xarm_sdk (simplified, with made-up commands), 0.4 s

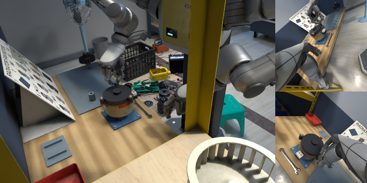R 491 -22 109, 0 0 -100, 99 10 0, 0, tips 18 41 123, 20 61 124, 7 48 68, -11 46 61. L 428 265 67, 0 0 -100, -56 83 0, 104, tips 9 10 133, 26 -112 134, 7 -112 135, -11 -43 71. Base. Camera 901 583 553, -53 -63 -56, -72 69 -8
right.set_servo_cartesian([491.3, -21.8, 108.5, -179.9, -0.1, 95.8])
right.set_gripper_position(0)
right.move_thumb(18.1, 41.1, 122.6)
right.move_index(19.5, 60.6, 124.1)
right.move_middle(7.1, 48.0, 68.1)
right.move_ring(-10.9, 46.2, 60.5)
left.set_servo_cartesian([428.4, 265.3, 67.3, 180.0, -0.2, -145.7])
left.set_gripper_position(850)
left.move_thumb(8.8, 10.1, 132.8)
left.move_index(26.1, -112.0, 134.5)
left.move_middle(6.8, -112.4, 135.1)
left.move_ring(-10.6, -43.3, 71.2)
base.move(0.0, 0.0, 0.0)

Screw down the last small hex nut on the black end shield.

right.set_servo_cartesian([491.5, -21.4, 107.9, -180.1, 0.2, 79.8])
right.move_thumb(19.1, 47.2, 119.8)
right.move_index(20.4, 54.6, 121.2)
right.move_middle(7.1, 48.1, 68.0)
right.move_ring(-10.9, 46.2, 60.4)
left.set_servo_cartesian([428.4, 265.4, 67.3, 180.0, -0.3, -145.7])
left.set_gripper_position(845)
left.move_thumb(8.4, 10.3, 133.4)
left.move_index(26.1, -112.1, 134.5)
left.move_middle(7.2, -113.2, 135.5)
left.move_ring(-10.6, -43.3, 71.3)
